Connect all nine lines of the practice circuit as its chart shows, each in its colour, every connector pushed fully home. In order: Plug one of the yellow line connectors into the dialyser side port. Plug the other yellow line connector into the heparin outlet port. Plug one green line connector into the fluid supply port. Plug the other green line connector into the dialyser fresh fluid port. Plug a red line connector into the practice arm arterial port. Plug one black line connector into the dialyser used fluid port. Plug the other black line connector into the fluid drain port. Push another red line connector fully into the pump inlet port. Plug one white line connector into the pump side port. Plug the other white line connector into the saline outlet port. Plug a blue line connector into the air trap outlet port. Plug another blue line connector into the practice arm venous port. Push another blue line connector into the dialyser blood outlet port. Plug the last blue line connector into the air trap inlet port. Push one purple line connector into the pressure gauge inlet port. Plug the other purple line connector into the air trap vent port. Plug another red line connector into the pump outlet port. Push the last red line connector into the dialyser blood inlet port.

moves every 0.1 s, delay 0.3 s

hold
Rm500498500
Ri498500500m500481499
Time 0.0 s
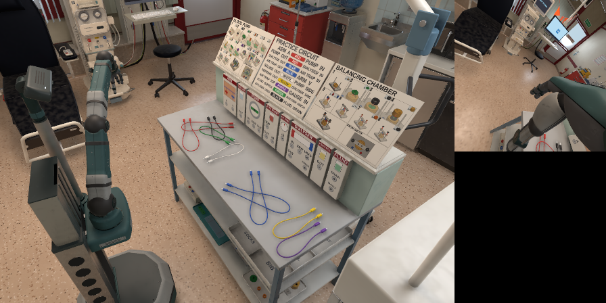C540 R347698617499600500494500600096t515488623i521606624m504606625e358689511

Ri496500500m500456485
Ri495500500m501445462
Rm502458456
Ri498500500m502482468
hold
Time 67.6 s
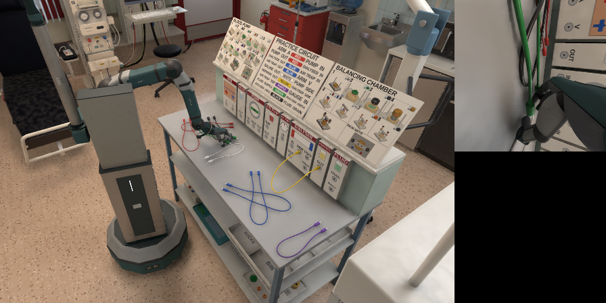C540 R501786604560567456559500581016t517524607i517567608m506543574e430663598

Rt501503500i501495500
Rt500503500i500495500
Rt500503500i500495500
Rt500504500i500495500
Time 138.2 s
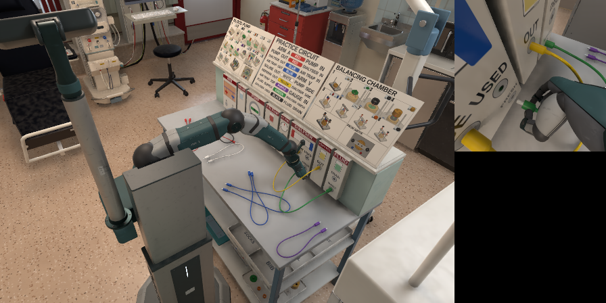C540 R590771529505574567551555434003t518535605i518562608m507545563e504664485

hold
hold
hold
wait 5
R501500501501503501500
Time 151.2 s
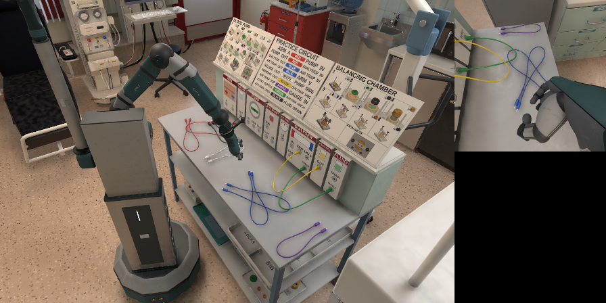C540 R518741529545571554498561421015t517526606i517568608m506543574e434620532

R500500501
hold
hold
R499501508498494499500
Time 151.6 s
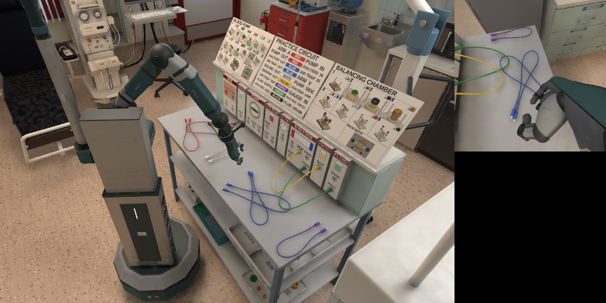C540 R518741525548571552495561421015t517526606i517568608m506543574e435620531

R497502517496487499500
R496502521494483498500
R497503522494482498500
R497503523494482498500
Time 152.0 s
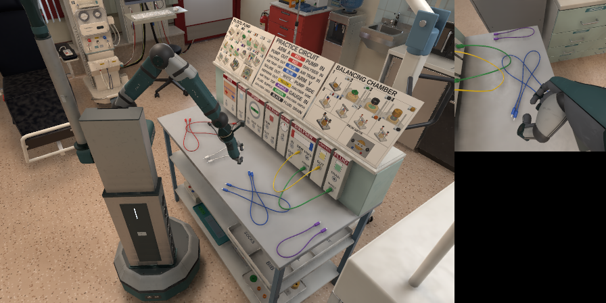C540 R517741529543572554503559419015t517526606i517568608m506543574e435620532

R498503525494483497500
R498503525494483497500
R497504525494483498500
R496504524494483497500
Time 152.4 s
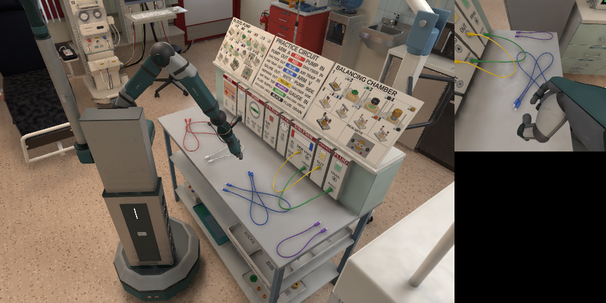C540 R516743538531576557526551418015t517526606i517568608m506543574e435620536

R496504524494482497500
R496503523493482497500
R497502523494483497500
R498502523494483497500
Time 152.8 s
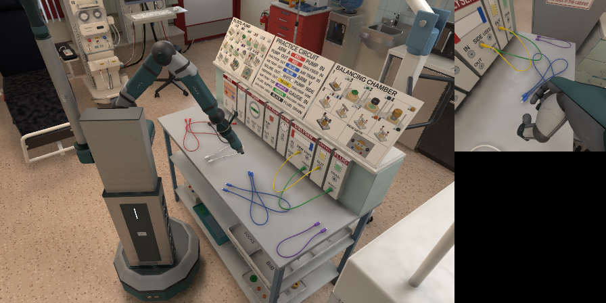C540 R513745549518581556552541425015t517526606i517568608m506543574e435620539

R498502523493483497500
R497503523493483496500
R497503523493483496500
R497503523493483496500
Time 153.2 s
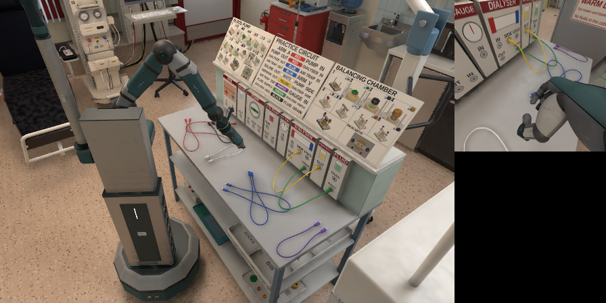C540 R512746557509585552569532435015t517526606i517568608m506543574e436620543

R496503523493484496500
R496502524494484496500
R496501524493483496500
R496501524493483496500
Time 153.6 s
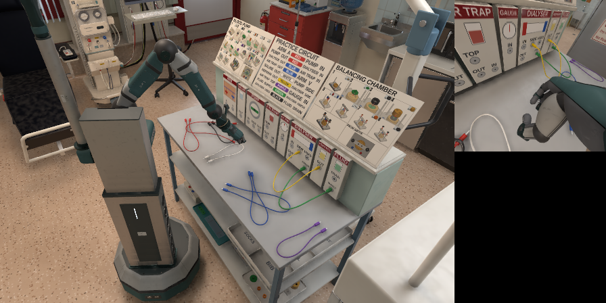C540 R510747566502590545585522452015t517526606i517568608m506543574e436621547

R496502524493484496500
R496503524493484496500
R496503525493483495500
R496504524493483495500
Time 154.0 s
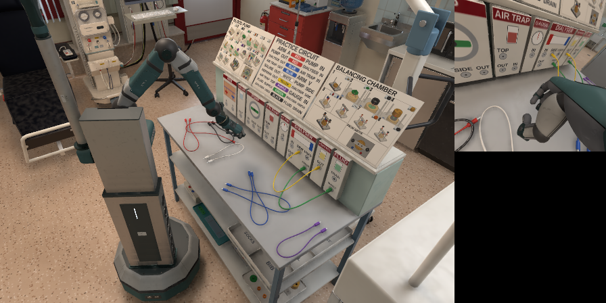C540 R508748575498594535596512473015t517526606i517568608m506543574e436622552

R496503523493484495500
R496502523493484495500
R497502522494485495500
R498502515496491497500
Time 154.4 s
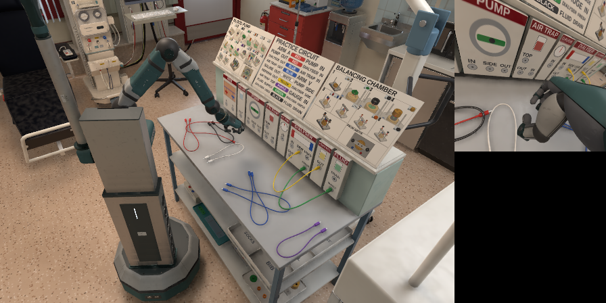C540 R507750585497597524600504497015t517526606i517568608m506543574e436623556

hold
hold
hold
R498501510497493497500
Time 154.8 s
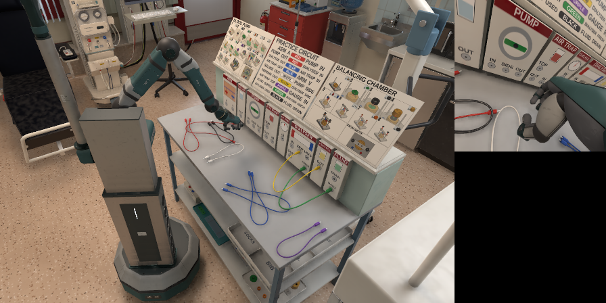C540 R506751590499598517599499511015t517526606i517568608m506543574e436624559

R497502519494486495500
R496503523493484494500
R496502524493484494500
R497501524493484493500
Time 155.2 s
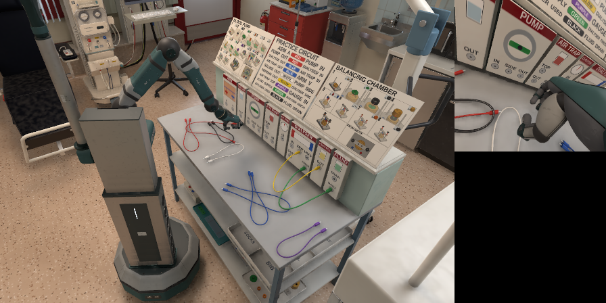C540 R505751595502599512597496524015t517526606i517568608m506543574e436624561

R497501524493484493500
R497502524493484493500
R497502524493484493500
R496503524493484493500
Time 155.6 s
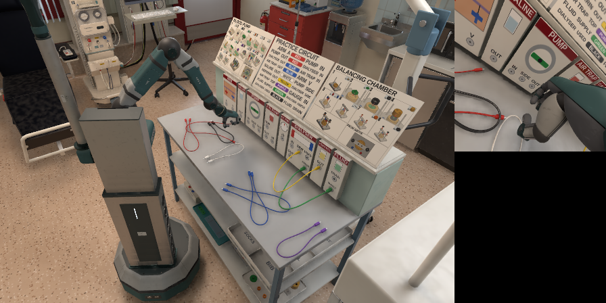C540 R504752604510599502588490547015t517526606i517568608m506543574e436626566

R496504524493485493500
R496504524493485492500
R496503525493485492500
R496502525493485492500
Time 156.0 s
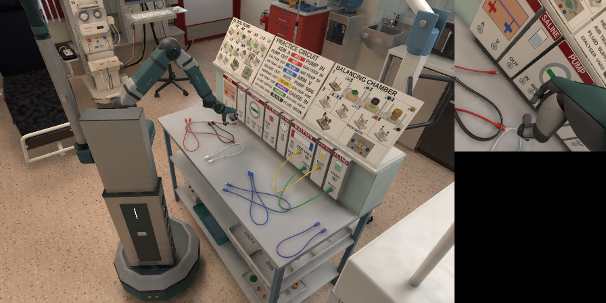C540 R503753613520598496575488564015t517526606i517568608m506543574e436628571

R496502526493485492500
R495502526493485491500
R494503525493485491500
R495503525493485491500
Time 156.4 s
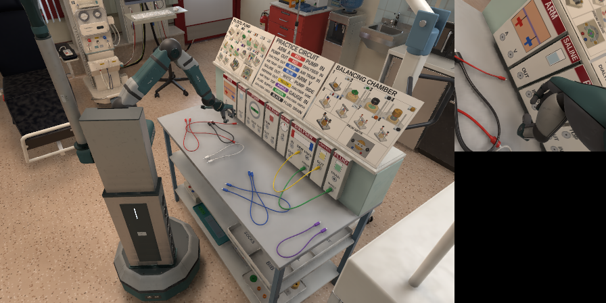C540 R503754623533594491557487581015t517526606i517568608m506543574e435631577

R496504525493486490500
R496505526494486490500
R497505526493486490500
R500509527493486490500
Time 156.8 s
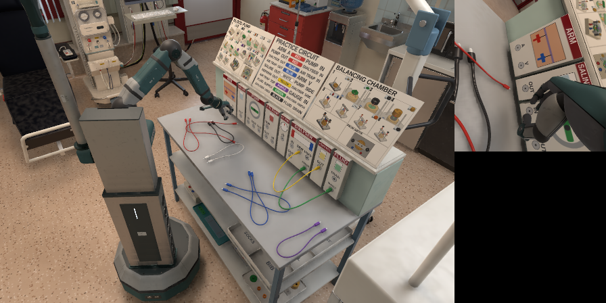C540 R501755633548587490536490593015t517526606i517568608m506543574e434634582

R504515530493487490500
R510526530494489491500
R515535529496491492500
R518538523498495495500
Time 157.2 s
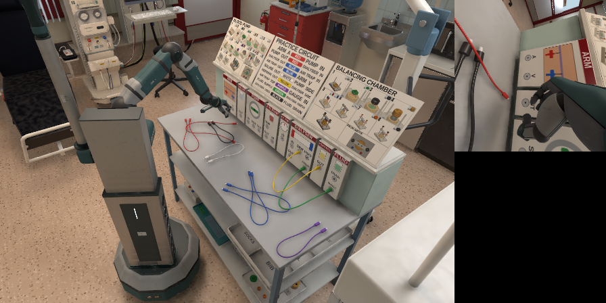C540 R503760646563577493514497599015t517526606i517568608m506543574e435641589

R517536515
R513528509
R509520506501501500500
R504510504
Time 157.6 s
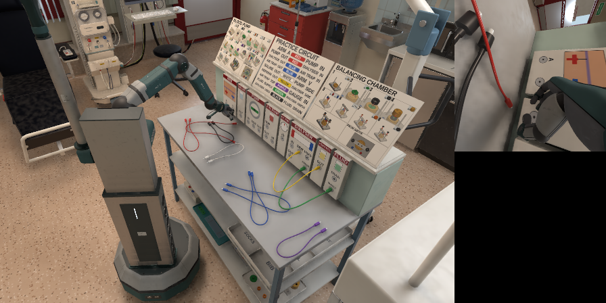C540 R510774654568573495508500600015t517526606i517568608m506543574e440659595

hold
R500499500500500500500
R500499500
hold
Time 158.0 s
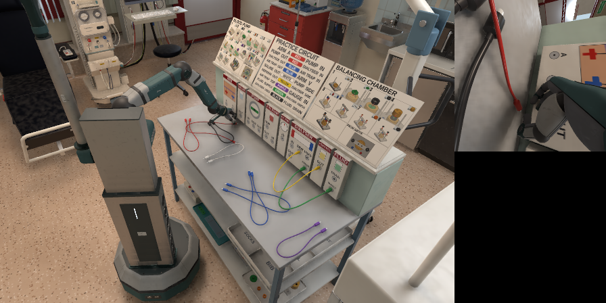C540 R512780656568573495508499600015t517526606i517568608m506543574e441665597

R500501500
R499507500
R499513500
R499514501
R499513501
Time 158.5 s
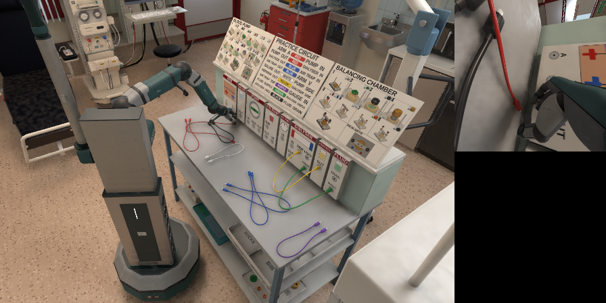C540 R512780656568573495508500600015t517526606i517568608m506543574e442666597

R500509501
R500507500
R500504500
hold
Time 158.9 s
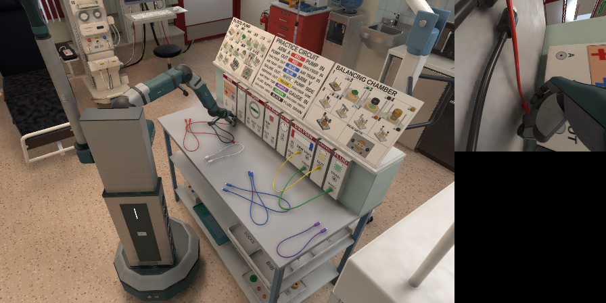C540 R512785656568573495508500600015t517526606i517568608m506543574e442671597

hold
Rt501505500i501495500
hold
hold
Ri500495500
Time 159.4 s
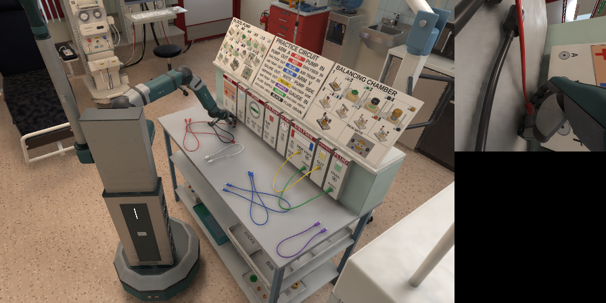C540 R512786656568573495508499600015t517526606i517567608m506543574e442671598

Ri500495500
Rt500497500
Ri501495500
Ri501495500
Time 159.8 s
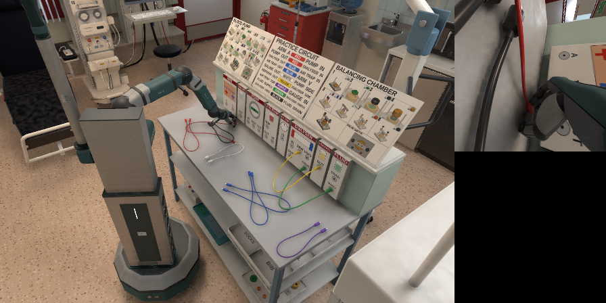C540 R512786657568573495508499600007t517531606i518562608m506543574e442671598

hold
Ri500496500
Ri500496500
Ri500496501
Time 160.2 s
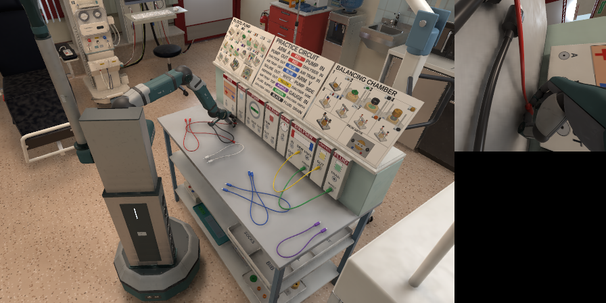C540 R512786657568573495508499600007t517528606i519557607m506543574e442671598

R499502499i500496500
Rt500505499i500497498m500500499
Rt501512496i502491494m500500497
R500502499t502518492i504485489
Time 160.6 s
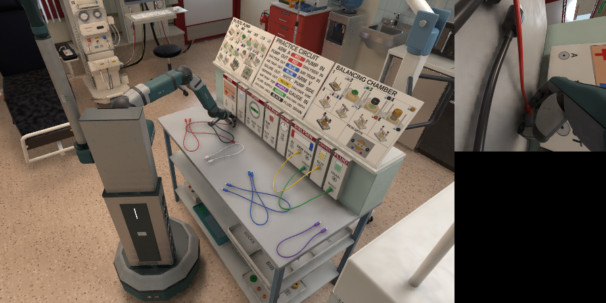C540 R512786657568573495508499600006t517528606i519554608m506543574e442671598

Rt502518491i504483488m500500497
Rt502519489i505480486m500500497
Ri505479485m500500497
Ri505480485m500500497
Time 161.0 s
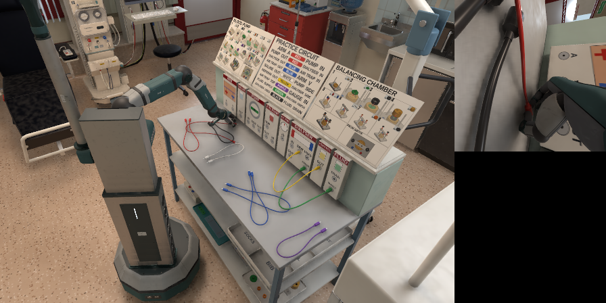C540 R512786656568573495508499600003t518532607i519556609m506543571e442671598

hold
R500501500500500500500i505479485m500500497
R497495499502500499500
R493488499503500497500m500500497
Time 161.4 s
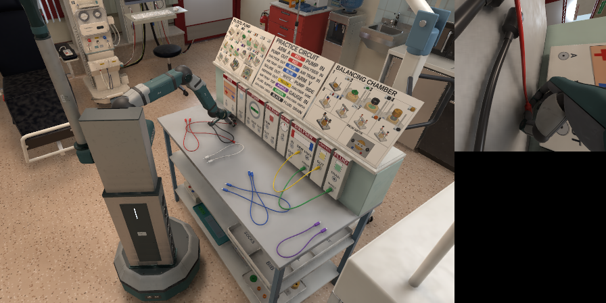C540 R512786656568573495508499600002t518532607i518556609m507544568e442671598

R488480500504498495500t501516490i505480485m500500497
R482476502502496494500t500512492i504484488
R477475509496492495500t499507495i503488492m500501498
R474476516491489495500t499509494i503486491
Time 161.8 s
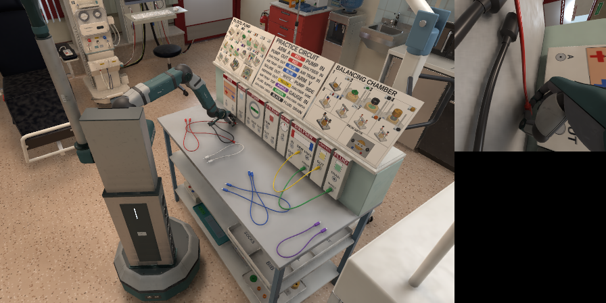C540 R510783656570572498507496600002t519532608i518555609m507544565e441666598

R474480520489487495500t499511492i503484489m500501499
R475485521489487496500t499507495i503488492
R476489522489487497500
R478492524488487497500
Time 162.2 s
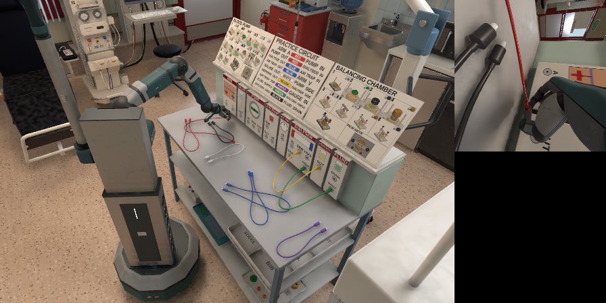C540 R499771662576565503492505600003t519532608i519555609m507545562e434656600

R479496525488487498500
R481499528488487499500
R484501530488488500500
R489503532487489501500
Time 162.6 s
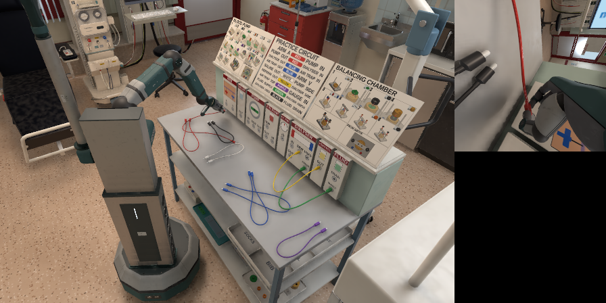C540 R489767672578562507473522594003t519532608i518555609m507545562e428653603

R497506531487492503500
R505507527488495505500t498508494i503487491m500500501
R509506519490499506500t498510493i503485489
R509504512493501505500t499512492i504483488
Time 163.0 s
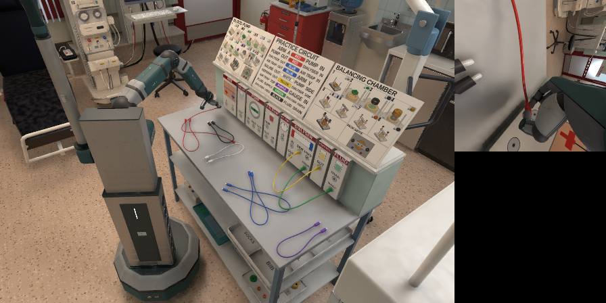C540 R485768683577564508460537584003t519532608i518555609m507545562e425659608

R506502505t499514491i504482486
Rt500516490i504480485
Rt500515491i504481486
R499499501t499510493i503484489m500501499
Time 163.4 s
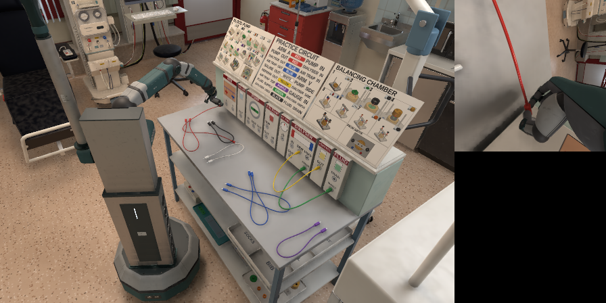C540 R489771690571570501456545578003t518532607i519556609m507545563e427669610

R500499501500499500500t498507495i502487491
R501499500498498499500m500500499
R502499500497496499500
R502499500497495498500t500506496
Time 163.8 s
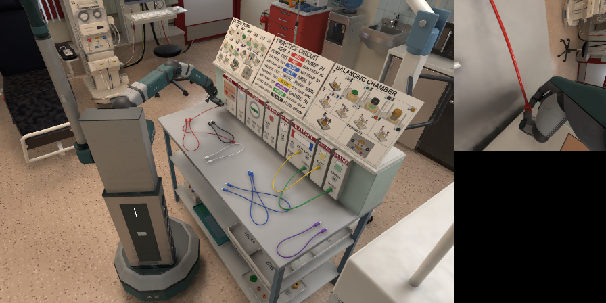C540 R489771690572570501456545578003t518532607i519556609m507545562e427669610

R502499499496495498500
R503499499497495498500
R502500499498496499500
hold
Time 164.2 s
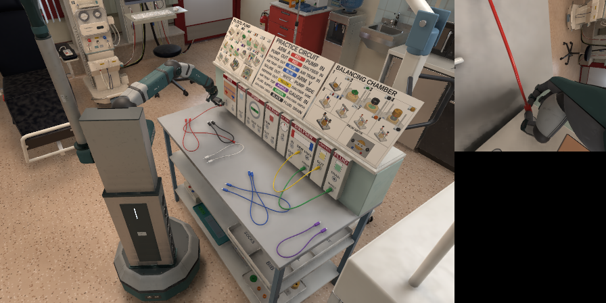C540 R489771690573568502452549573002t516533607i522555610m507545562e427669610

R501500500
R501500500500500500500
R500500500
Rt502505497m500500501
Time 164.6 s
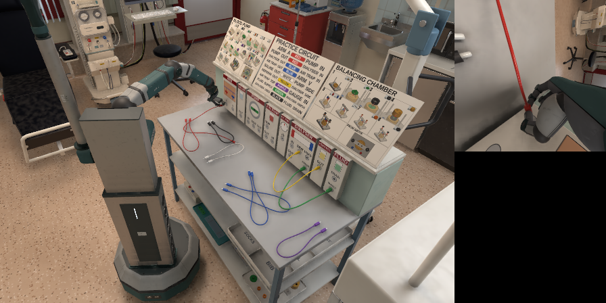C540 R490770690574567503450552569002t516533607i522555610m507545562e427670610

hold
hold
hold
hold
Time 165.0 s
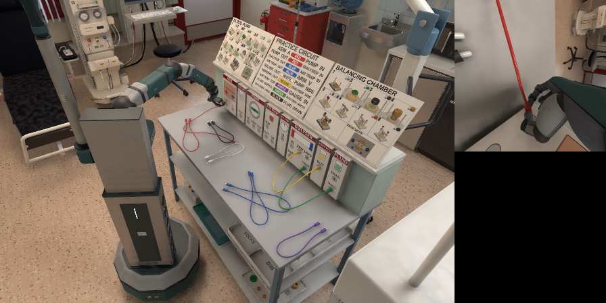C540 R490770690574567503450552569002t517533607i522555610m507545562e427670610

R500499500502501500500
R500499499504503499500
R500499499506504499500
R500499499507505499500
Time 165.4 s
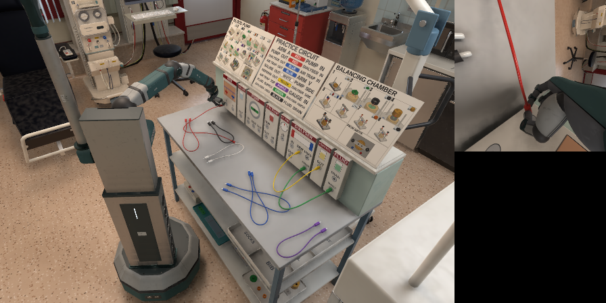C540 R490770690574567503450551570002t517533607i522555609m507545563e427670610

R501499500506504500500
R501499500504503500500t502506497i500487491
hold
hold
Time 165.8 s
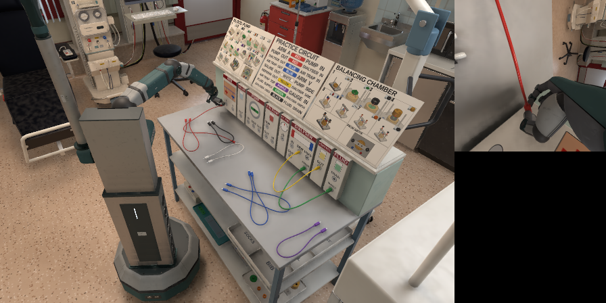C540 R491770690575566505455545578002t517533607i522555609m507545563e427667609

hold
hold
hold
R500500499
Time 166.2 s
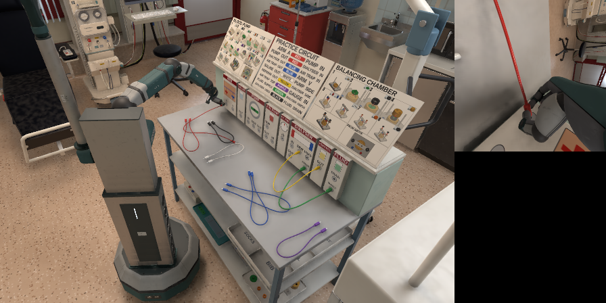C540 R491770690575566505457544579003t520532608i519555609m507545563e427667609

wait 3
R501501502
R501502504
R500502504t499507495i503488492
R501502503
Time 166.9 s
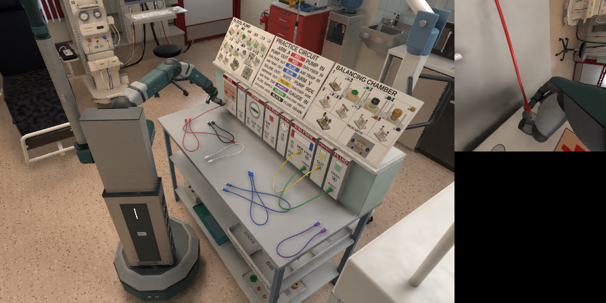C540 R491770690575566505457544579003t520532608i519555609m507545563e427667609

R503500503
R504500503
R504500502
R504500502
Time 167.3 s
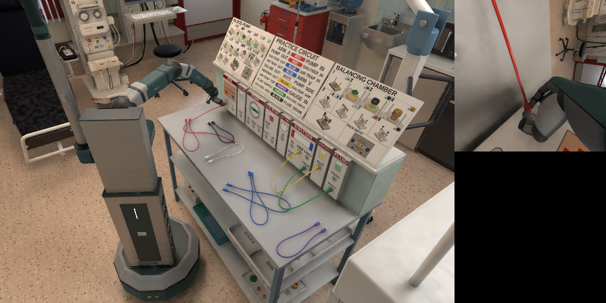C540 R492771692575566505456544579003t520532608i518555609m507545563e427669610

Rt498508494i503487491
Rt498510493i503485490
R503499500t498512492i504484488
Rt498514491i504482487
